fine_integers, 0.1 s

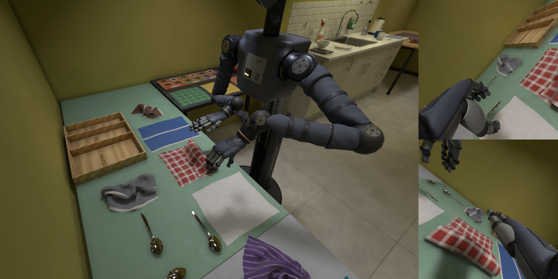R 370 -3 117, 46 0 -89, 89 0 46, 30, tips 58 103 74, 27 143 97, 5 153 103, -18 144 99, -39 123 85. L 481 251 187, 17 0 -99, -95 27 -16, 60, tips 15 -10 124, 21 -84 126, 4 -84 125, -12 -84 121, -27 -87 109. Base. Camera 820 684 732, -44 -66 -61, -84 54 2
36958,-350,11726,19559,19474,4807,2980,5765,10325,7357,2669,14321,9740,452,15288,10256,-1776,14420,9855,-3928,12266,8546,48107,25116,18729,-18174,23866,-1556,5970,1513,-964,12447,2103,-8421,12568,423,-8446,12540,-1243,-8437,12130,-2747,-8686,10911,0,0,0

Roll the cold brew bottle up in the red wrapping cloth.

36754,-431,10500,19559,19476,4799,3045,5583,10370,7475,2688,14364,9691,443,15314,10208,-1783,14431,9842,-3934,12283,8523,48103,25117,18730,-18175,23866,-1557,5995,1516,-946,12446,2100,-8440,12568,429,-8484,12526,-1236,-8440,12118,-2781,-8725,10898,2,1,4
